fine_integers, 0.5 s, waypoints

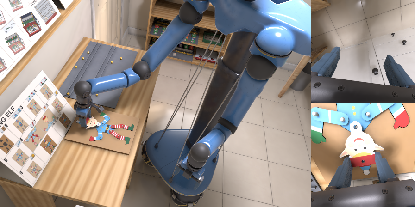R 650 -217 39, 0 0 -100, 72 69 0, 49. L 408 303 27, 3 1 -100, -26 97 0, 94. Base. Camera 964 578 1120, -47 -49 -74, -80 58 13
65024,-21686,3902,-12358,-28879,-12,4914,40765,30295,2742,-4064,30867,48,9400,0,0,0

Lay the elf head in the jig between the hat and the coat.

65024,-21686,2702,-12366,-28903,21,3773,40753,30289,2663,-4085,30792,18,9400,-18,-9,6
